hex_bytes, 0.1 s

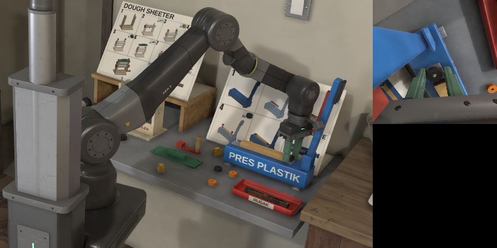R 409 784 1589, 0 100 0, -79 0 -61, 32. Base. Camera 866, 4 40 91, 100 -10 0

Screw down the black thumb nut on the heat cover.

8008008007FE801597B63800800800
